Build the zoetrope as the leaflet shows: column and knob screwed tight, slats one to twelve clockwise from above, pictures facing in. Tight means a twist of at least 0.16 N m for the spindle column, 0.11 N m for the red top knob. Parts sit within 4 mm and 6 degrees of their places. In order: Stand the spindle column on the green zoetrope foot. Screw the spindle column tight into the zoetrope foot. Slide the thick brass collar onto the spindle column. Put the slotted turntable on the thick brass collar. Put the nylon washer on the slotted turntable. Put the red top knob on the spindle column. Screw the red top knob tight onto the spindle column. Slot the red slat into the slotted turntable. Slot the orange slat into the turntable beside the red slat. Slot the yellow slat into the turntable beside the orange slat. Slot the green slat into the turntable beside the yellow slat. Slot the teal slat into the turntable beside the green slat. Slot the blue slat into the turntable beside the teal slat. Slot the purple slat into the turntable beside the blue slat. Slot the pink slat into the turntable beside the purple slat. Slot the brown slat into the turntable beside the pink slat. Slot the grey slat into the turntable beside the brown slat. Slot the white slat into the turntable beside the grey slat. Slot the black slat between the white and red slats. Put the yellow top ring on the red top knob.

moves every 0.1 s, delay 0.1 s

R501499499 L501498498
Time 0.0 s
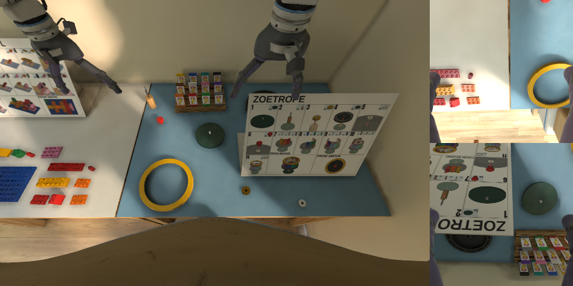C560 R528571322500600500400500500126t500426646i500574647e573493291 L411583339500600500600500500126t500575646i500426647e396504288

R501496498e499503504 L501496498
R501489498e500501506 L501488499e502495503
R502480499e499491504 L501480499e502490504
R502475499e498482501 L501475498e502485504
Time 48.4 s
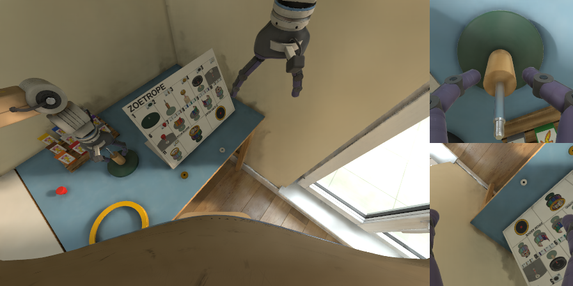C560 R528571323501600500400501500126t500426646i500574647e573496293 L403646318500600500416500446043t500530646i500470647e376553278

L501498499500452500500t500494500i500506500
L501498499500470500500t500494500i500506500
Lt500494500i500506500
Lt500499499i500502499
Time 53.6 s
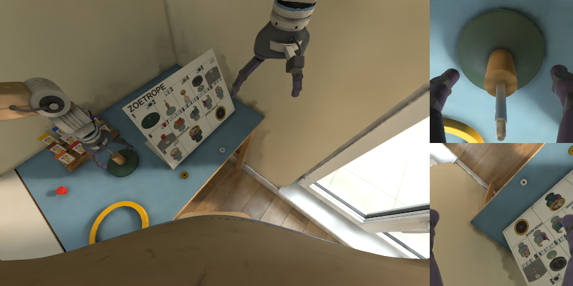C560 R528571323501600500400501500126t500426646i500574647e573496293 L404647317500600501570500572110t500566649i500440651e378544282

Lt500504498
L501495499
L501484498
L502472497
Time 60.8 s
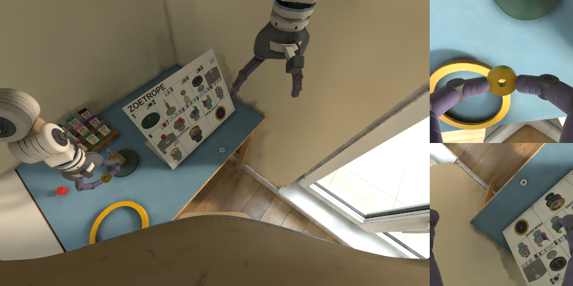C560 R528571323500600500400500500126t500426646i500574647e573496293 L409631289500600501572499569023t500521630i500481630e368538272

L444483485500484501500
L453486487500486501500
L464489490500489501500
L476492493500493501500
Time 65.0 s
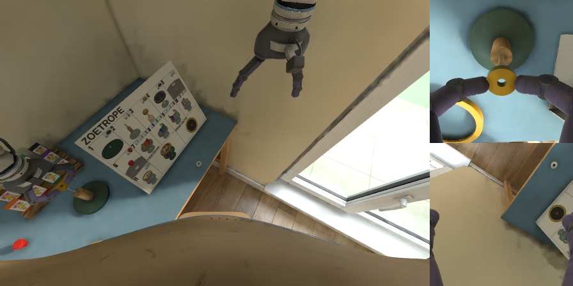C560 R528571323501600500400501500126t500426646i500574647e573496293 L383629283500600500551500586023t500520629i500481630e357537243

L502500499
L502501499
L501502499
L501503499
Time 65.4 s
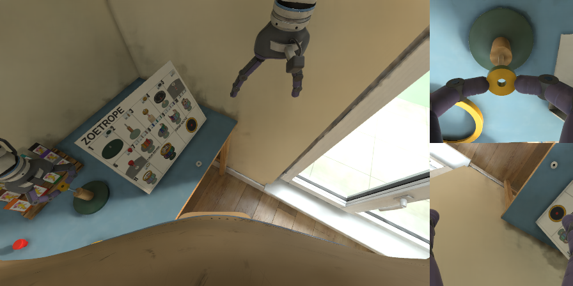C560 R528571323501600500400501500126t500426646i500574647e573496293 L383630283500600500551500586023t500520629i500481630e357537243

L501504499
L501504499
L501503499
L501503499
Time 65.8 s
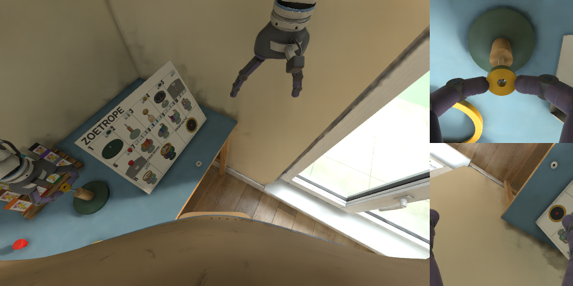C560 R528571323501600500400501500126t500426646i500574647e573496293 L383632283500600500550500586023t500520629i500481630e357537244

L501503499
L501503499
L501503499
hold
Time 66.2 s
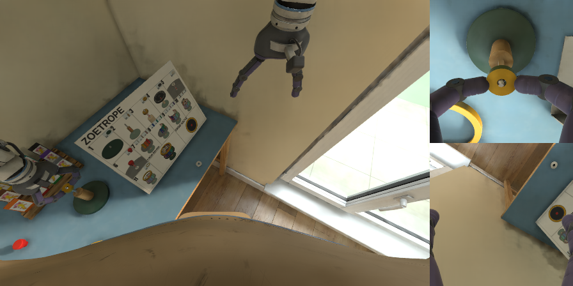C560 R528571323501600500400501500126t500426646i500574647e573496293 L383634283500600500551500586023t500520629i500481630e357538244

hold
hold
L501508499
L500517499
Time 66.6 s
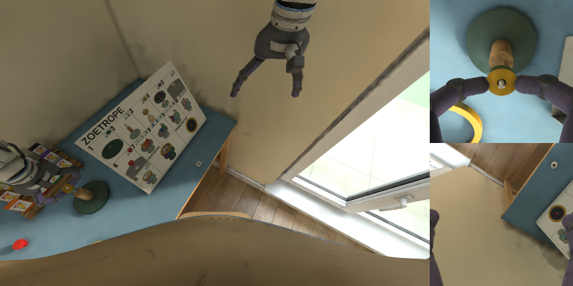C560 R528571323501600500400501500126t500426646i500574647e573496293 L383635283500600500551500586023t500520629i500481630e357538245

L500520499
L500518500t500497499i500506497
L501511499t500499499i500502499
L501503499t500501500i500499500
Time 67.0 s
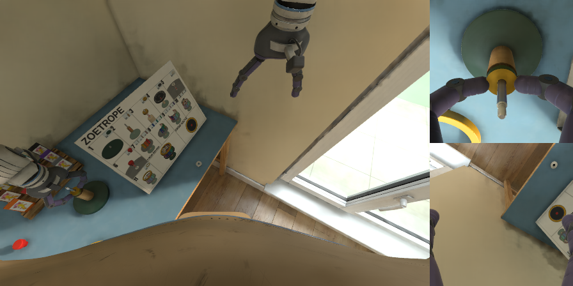C560 R528571323501600500400501500126t500426646i500574647e573496293 L383644283500600500551500586023t500521629i500481630e358540248

Lt500503500i500497500
Lt500505500i500495500
Lt500511501i500489500
Lt500508501i500491500
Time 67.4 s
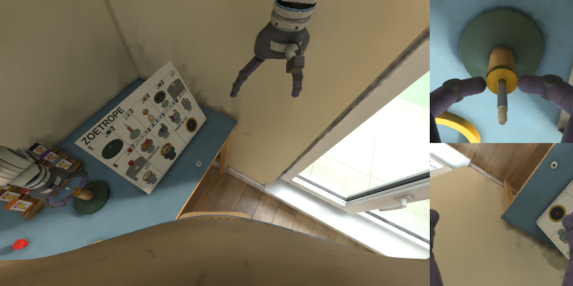C560 R528571323501600500400501500126t500426646i500574647e573496293 L383644283500600500551500586032t500525630i500477631e358541248

Li500495500
hold
L501494499t500499500
L501482499
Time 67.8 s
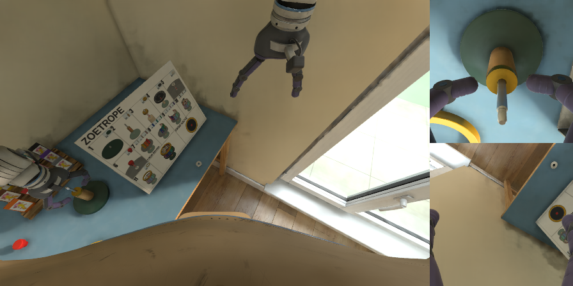C560 R528571323501600500400501500126t500426646i500574647e573496293 L383644283500600500551500586045t500532630i500470631e358541248

L501468501
L500455505500502501500
L500454513501504503500t500499500i500501500
L501468526502507505500
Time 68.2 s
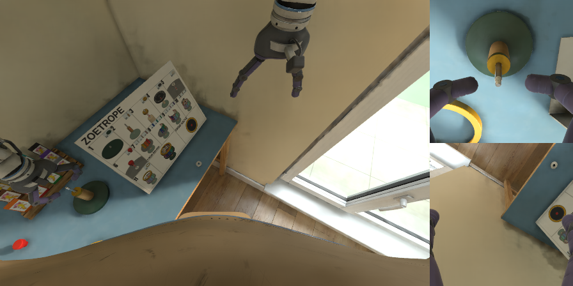C560 R529571323501600500400501500126t500426646i500574647e573496293 L383630285499600501552499585044t500531630i500470631e357538244

L502487541504511506500
L502506553505514508500e513498546
L501518557506515509500
L499522557508515509500
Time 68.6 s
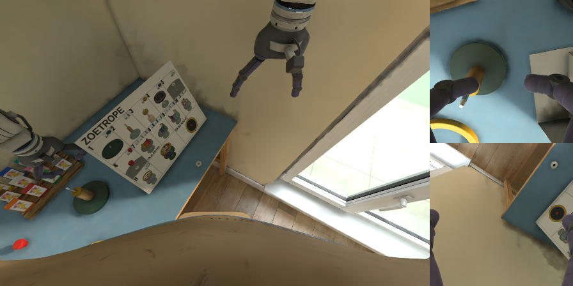C560 R528571323501600500400501500126t500426646i500574647e573497293 L383628303491599508565500576043t500530630i500471631e360536256

L499524557509516508500
L499525557510516508500
L499527560511517507500
L499526558511516507500
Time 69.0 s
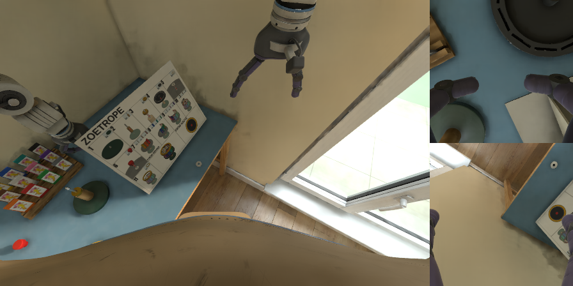C560 R528571323501600500400501500126t500426646i500574647e573496293 L382639328483596522581501559043t500530630i500471631e369541272

L499524557511516506500
L499520551511514505500
L499516542510512504500
L499511531508509503500
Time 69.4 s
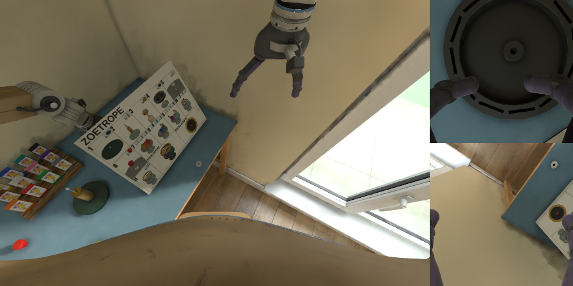C560 R528571323501600500400501500126t500426646i500574647e573496293 L381649351483591538591500541043t500530630i500471631e379549282

L500507520505506502500
L500502508503503501500
hold
hold
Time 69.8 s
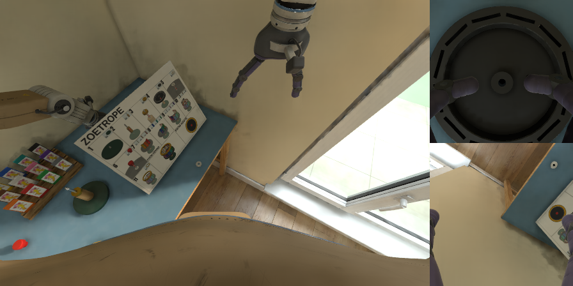C560 R528571323501600500400501500126t500426646i500574647e573496293 L381652359484588544594500534043t500530630i500471631e385554286

hold
hold
L501505499
L502512498
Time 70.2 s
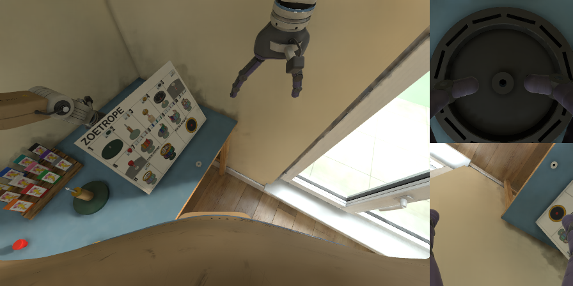C560 R528571323501600500400501500126t500426646i500574647e573496293 L381652359484588544594500534043t500530630i500471631e384554285

L502514498
L501512498t500494500i500505500
L501510498
L502507499i500505500
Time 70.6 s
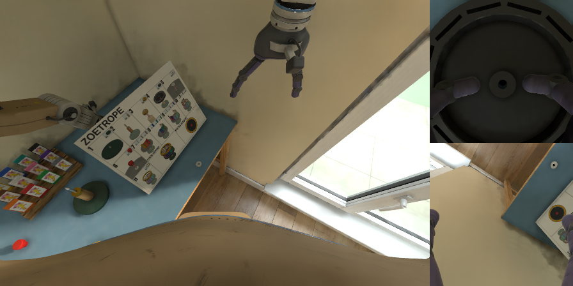C560 R528571323501600500400501500126t500426646i500574647e573496293 L381659359484588544594500534037t500527631i500473631e388558286

L501503499t500497500i500505500
L501501498i500505500
Lt500498500i500505500
L501498499t500497500i500505500
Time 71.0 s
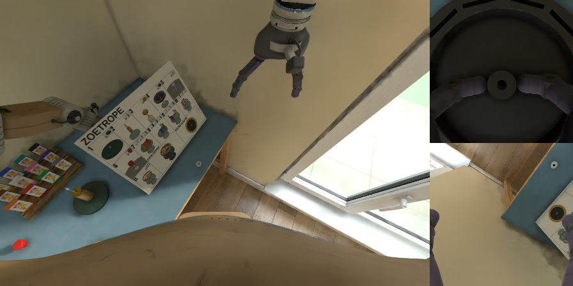C560 R528571323501600500400501500126t500426646i500574647e573496293 L381661359484588544594500534027t500523631i500479631e389561286

Lt500497500i500505500
Lt500496500i500501500
Lt500499498i500505498
Lt500494495i500512493
Lt500490493i500519488
Lt500489494i500519489
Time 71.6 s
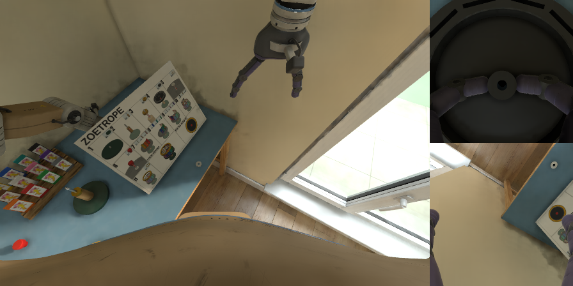C560 R528571323501600500400501500126t500426646i500574647e573496293 L381661359484588544594500534021t500520630i500482630e389561286

Lt500488494i500519490
hold
hold
Li500519489
hold
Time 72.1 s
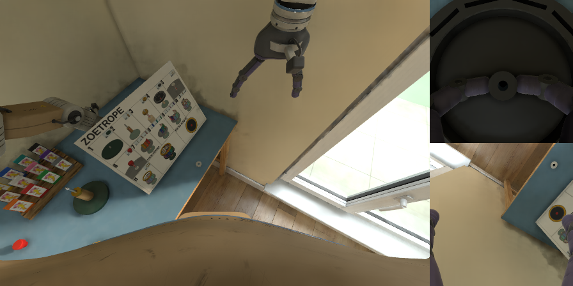C560 R528571323501600500400501500126t500426646i500574647e573496293 L381661359484588544594500534020t500520630i500483630e389561286

L501496498
hold
hold
hold
